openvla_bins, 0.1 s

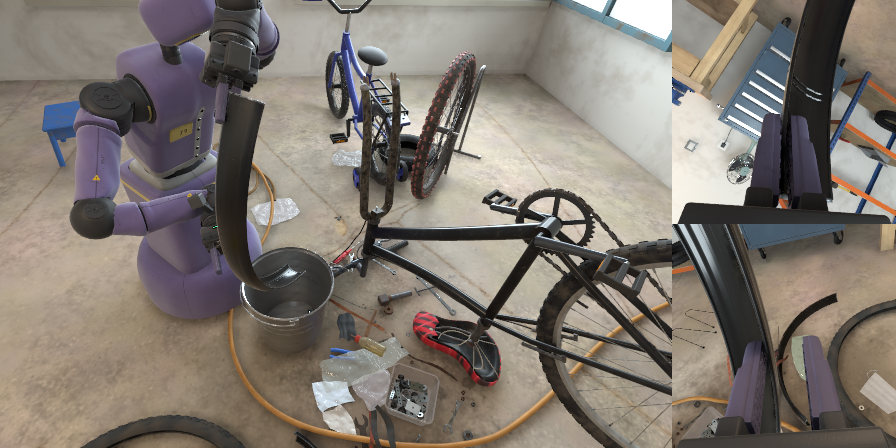R -213 80 729, 33 77 -55, -94 30 -14, 24. L -156 -153 529, -7 99 -13, 85 13 51, 5. Camera 1158, 3 -73 -68

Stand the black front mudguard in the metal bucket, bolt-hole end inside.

126 121 133 128 123 123 89 128 128 128 128 128 128 2
